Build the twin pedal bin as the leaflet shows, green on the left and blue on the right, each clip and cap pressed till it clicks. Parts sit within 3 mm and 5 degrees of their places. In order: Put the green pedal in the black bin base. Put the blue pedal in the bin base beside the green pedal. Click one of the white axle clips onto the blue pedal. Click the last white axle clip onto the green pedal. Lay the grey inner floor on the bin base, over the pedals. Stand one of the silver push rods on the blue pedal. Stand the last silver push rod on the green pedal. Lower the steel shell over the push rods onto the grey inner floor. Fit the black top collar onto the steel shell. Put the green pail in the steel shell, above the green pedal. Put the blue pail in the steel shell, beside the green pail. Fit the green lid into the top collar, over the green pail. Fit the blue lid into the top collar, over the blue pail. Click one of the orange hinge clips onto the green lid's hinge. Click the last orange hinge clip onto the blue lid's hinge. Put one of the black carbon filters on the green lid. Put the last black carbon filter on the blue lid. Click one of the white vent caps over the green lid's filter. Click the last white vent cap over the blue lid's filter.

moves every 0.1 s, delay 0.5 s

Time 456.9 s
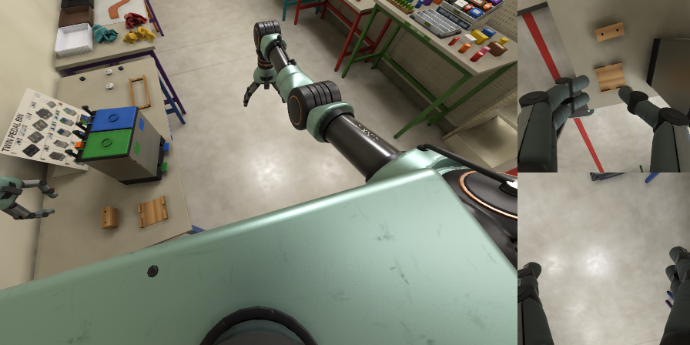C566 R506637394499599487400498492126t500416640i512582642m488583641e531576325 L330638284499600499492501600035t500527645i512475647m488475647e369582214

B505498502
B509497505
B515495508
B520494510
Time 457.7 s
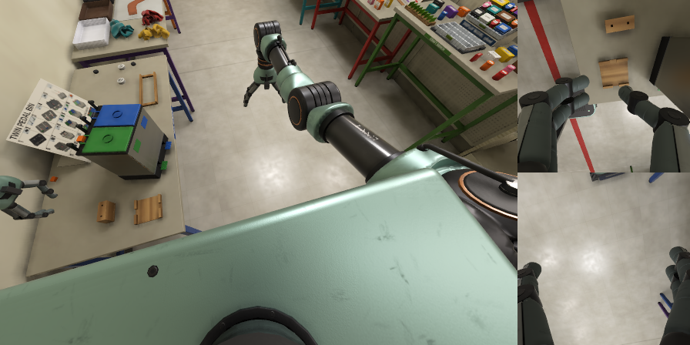C566 R507636395499599487400498492126t500416640i512582642m488583641e533577326 L330638284500600500492500600035t500527645i512475647m488475647e370582215

B543487522
B547485524
B551484526
B554483528
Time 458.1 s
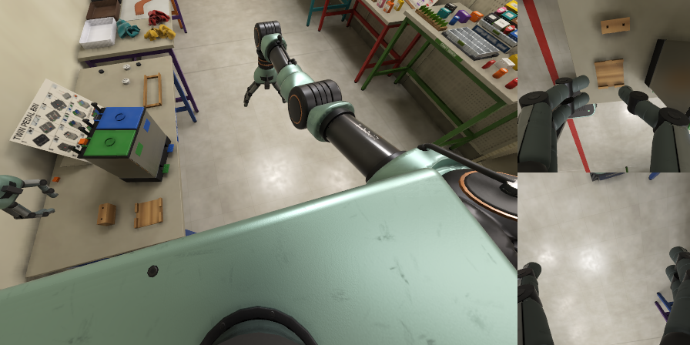C566 R507637394499599487400498492126t500416640i512582642m488583641e532576325 L330638284499600499492501600035t500527645i512475647m488475647e369583215

B557483529
B560482531
B562482532
B562481532
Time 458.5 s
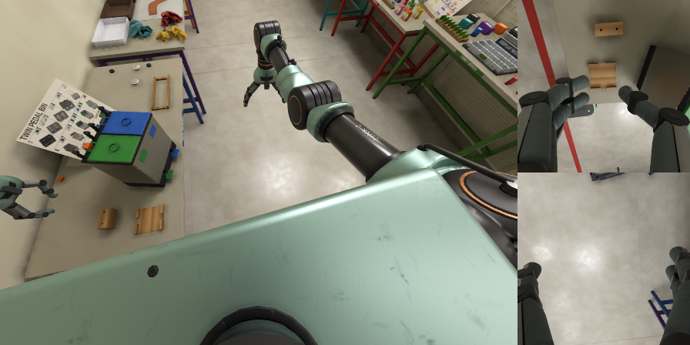C566 R506636394499599487400498492126t500416640i512582642m488583641e531576329 L330638284499600499492501600035t500527645i512475647m488475647e370583217

B564481533
B566480534
B567480534
B567480534
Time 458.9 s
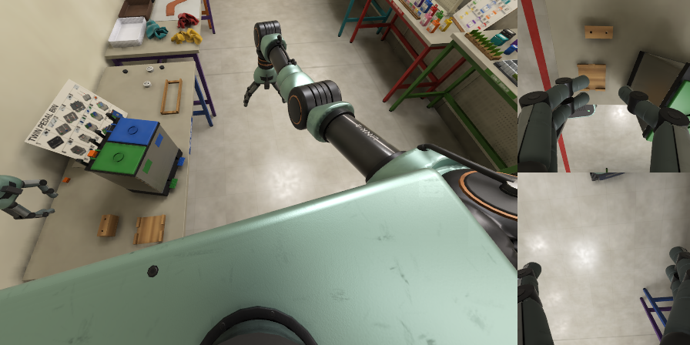C566 R506637394499599487400498492126t500416640i512582642m488583641e532576325 L330638284499600499492501600035t500527645i512475647m488475647e369583214

B567480534
B565480533
B564480533
B562482532
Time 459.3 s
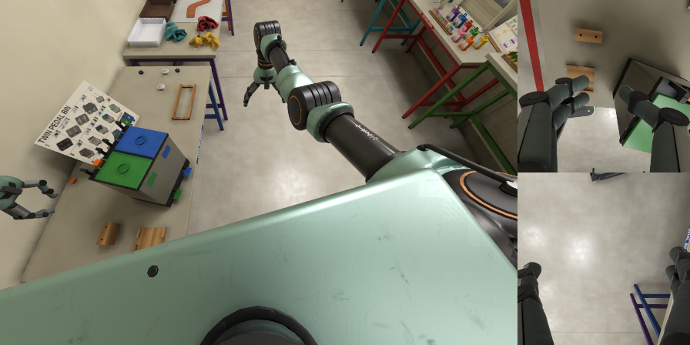C566 R506636394499599487400498492126t500416640i512582642m488583641e532577325 L330638284499600499492501600035t500527645i512475647m488475647e369582214

B562482532
B558482530
B556482529
B555483528
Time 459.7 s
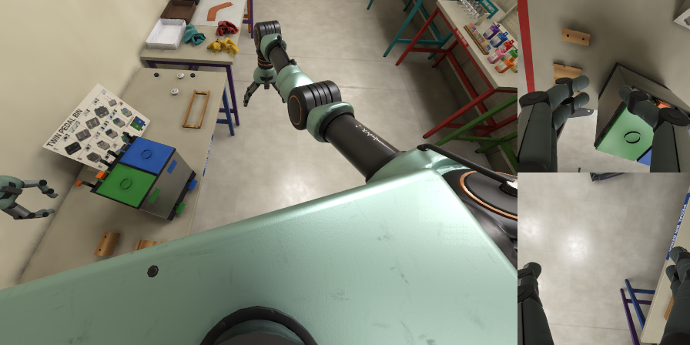C566 R506637394499599487400498492126t500416640i512582642m488583641e532576324 L330638284499600499492501600035t500527645i512475647m488475647e369582213

B551485526
B546486524
B543487522
B539488520
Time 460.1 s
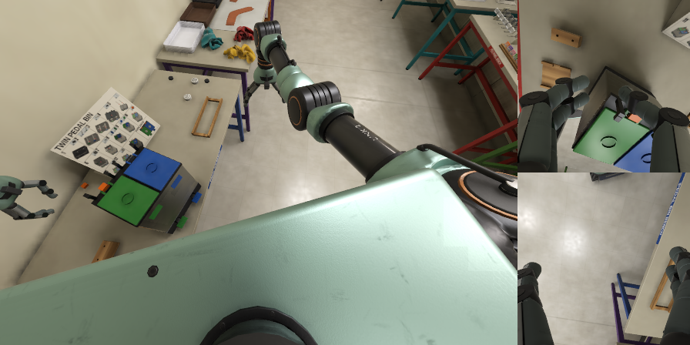C566 R506637394499599487400498492126t500416640i512582642m488583641e532577324 L330638284499600499492501600035t500527645i512475647m488475647e369582213

B534489517
B530490515
B525492513
B519494510
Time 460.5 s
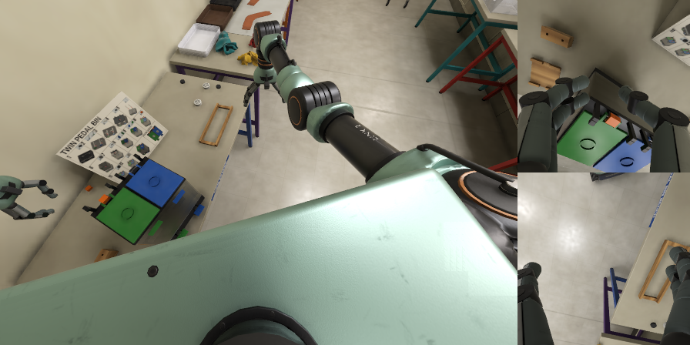C566 R506637394499599487400498492126t500416640i512582642m488583641e532577324 L330638283499600499492501600035t500527645i512475647m488475647e369582212

B515495508
B510497505
B505498503
B503499502
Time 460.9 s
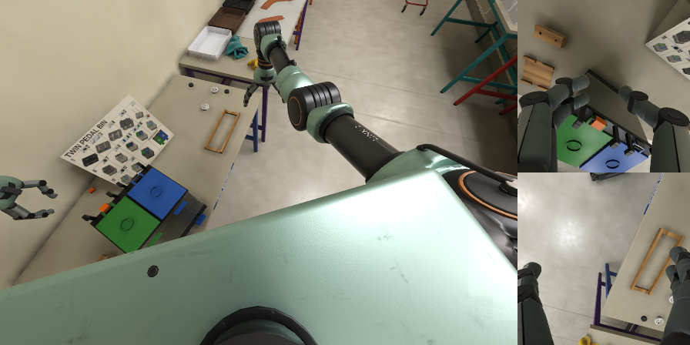C566 R507637394499599487400498492126t500416640i512582642m488583641e532577324 L330638284500600499492501600035t500527645i512475647m488475647e370582213

B507498503
B513497506
B520496510
B527495513
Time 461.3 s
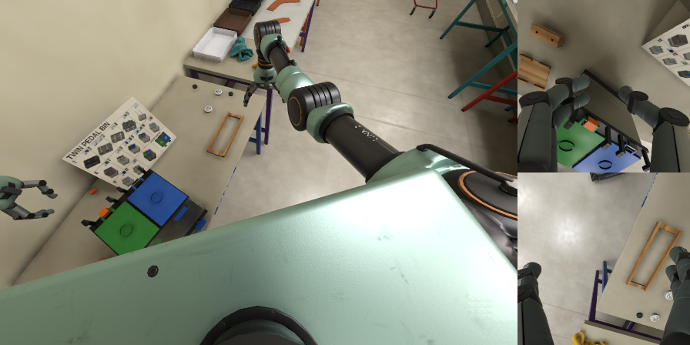C566 R506637394499599487400498492126t500416640i512582642m488583641e532577324 L330638283499600499492501600035t500527645i512475647m488475647e369582213

B534494515
B539492518
B544492521
B547491523
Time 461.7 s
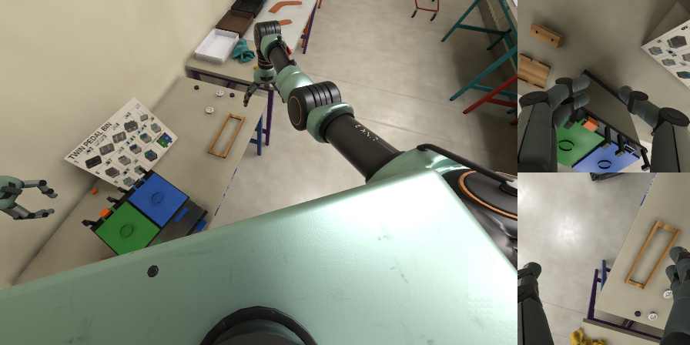C566 R506636395499599488400498492126t500416640i512582642m488583641e532577327 L330638285499600500492500600035t500527645i512475647m488475647e369582216

B552490525
B555489526
B560489528
B562489529
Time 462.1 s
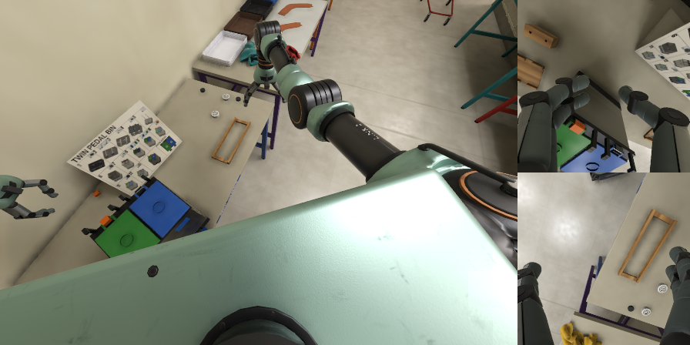C566 R507637394499599487400498492126t500416640i512582642m488583641e532576326 L330638284499600499492501600035t500527645i512475647m488475647e370583215

B562489529
B565488530
B565488531
B564489531
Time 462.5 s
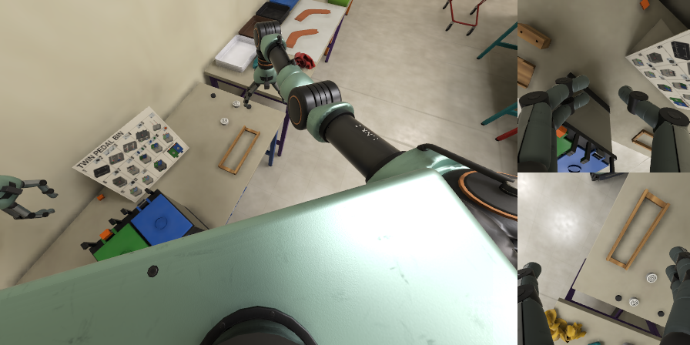C566 R506636394499599487400498492126t500416640i512582642m488583641e530576330 L330638284499600500492500600035t500527645i512475647m488475647e369583217

B562489529
B560489528
B557489527
B553490525
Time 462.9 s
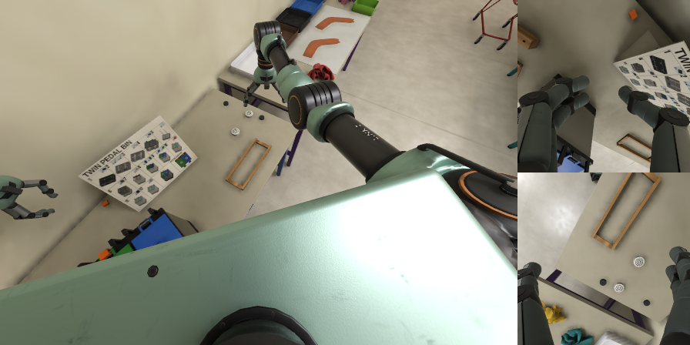C566 R506637394499599487400498492126t500416640i512582642m488583641e531577329 L330638284499600499492501600035t500527645i512475647m488475647e369582216

B550491523
B546492522
B539493519
B535493517
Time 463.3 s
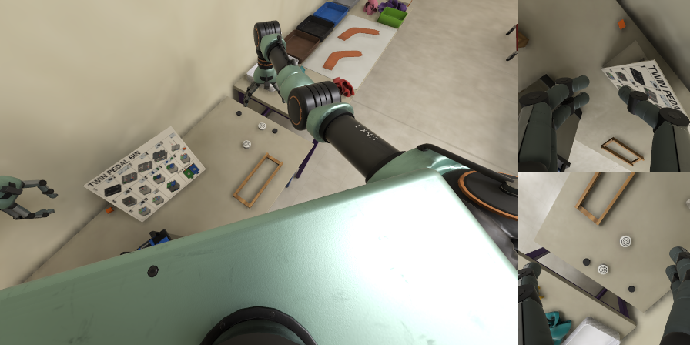C566 R506637394499599487400498492126t500416640i512582642m488583641e532577324 L330638284499600499492501600035t500527645i512475647m488475647e369582213

B530494514
B523495511
B516497508
B509498505
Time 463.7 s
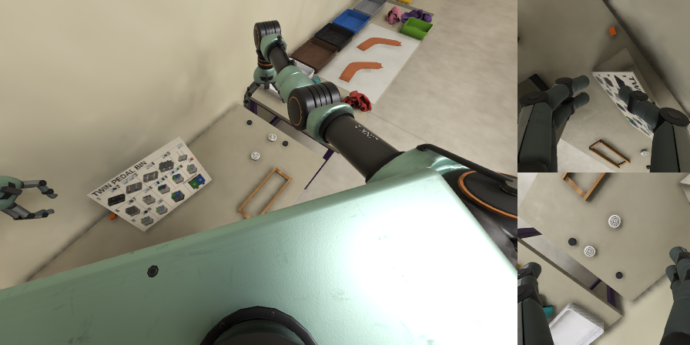C566 R506637394499599487400498492126t500416640i512582642m488583641e531577326 L330638283499600499492501600035t500527645i512475647m488475647e369582214

hold
hold
hold
hold
